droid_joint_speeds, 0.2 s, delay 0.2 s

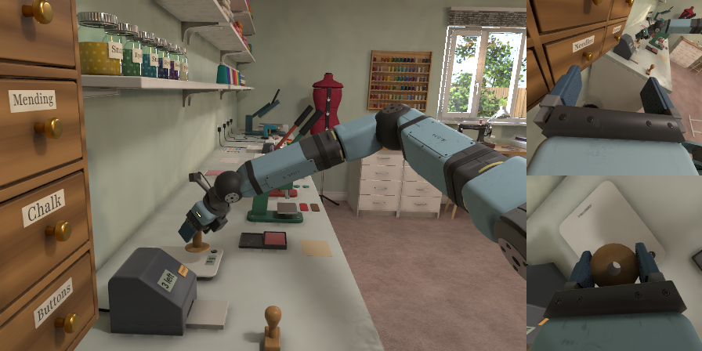R joints -33 108 9 87 -106 35 53, 604 -761 105, 56 -33 -76, -51 -86 0, 61. L joints 84 53 -88 124 35 -6 -122, 537 77 244, 40 -92 -7, -90 -40 14, 94. Torso joints 255. Camera 412 180 465, 2 -98 -22, -100 -3 3

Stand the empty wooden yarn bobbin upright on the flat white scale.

[-0.61, 0.26, 0.27, -0.44, 0.46, -0.25, -0.25, 0.45, -0.01, 0.00, 0.01, 0.01, 0.00, -0.01, 0.00, 0.00, 0.000]
